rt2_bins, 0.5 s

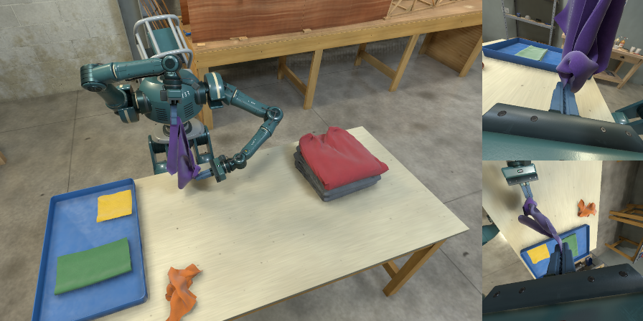R 402 -18 1274, 40 -17 -90, 92 8 39, 2. L 405 40 945, 5 -98 -18, -100 -5 0, 2. Base. Camera 1326 -28 1938, -68 20 -70, 29 96 0

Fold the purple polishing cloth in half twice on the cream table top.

0 128 128 129 128 127 127 255 129 127 128 126 128 128 255 128 128 128
